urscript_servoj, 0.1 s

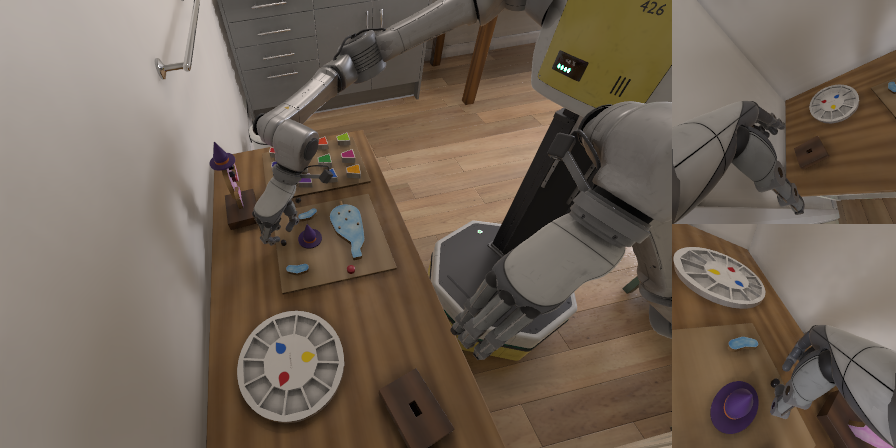R joints 52 41 -46 64 -124 52 -168, 771 -211 42, -1 0 -100, 97 26 -1, 13, tips 16 29 122, 18 69 123, 7 47 80, -11 43 71. L joints 42 31 -14 122 30 -116 40, 631 238 277, 0 0 -100, -100 0 0, 104, tips 9 10 133, 25 -112 135, 6 -113 135, -11 -113 131. Torso joints 741. Camera 886 307 689, -29 -57 -77, -85 52 -7
servoj([0.9093, 0.7200, -0.7958, 1.1249, -2.1659, 0.9085, -2.9237]) # right
rq_move(224) # right
set_thumb([0.016, 0.029, 0.122]) # right
set_index([0.018, 0.069, 0.123]) # right
set_middle([0.007, 0.047, 0.080]) # right
set_ring([-0.011, 0.043, 0.071]) # right
servoj([0.7372, 0.5334, -0.2492, 2.1378, 0.5294, -2.0222, 0.6967]) # left
rq_move(0) # left
set_thumb([0.009, 0.010, 0.133]) # left
set_index([0.025, -0.112, 0.135]) # left
set_middle([0.006, -0.113, 0.135]) # left
set_ring([-0.011, -0.113, 0.131]) # left
set_torso([0.741])

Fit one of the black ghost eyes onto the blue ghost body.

servoj([0.9085, 0.7183, -0.7962, 1.1233, -2.1675, 0.9052, -2.9231]) # right
rq_move(225) # right
set_thumb([0.016, 0.030, 0.122]) # right
set_index([0.018, 0.070, 0.124]) # right
set_ring([-0.011, 0.043, 0.072]) # right
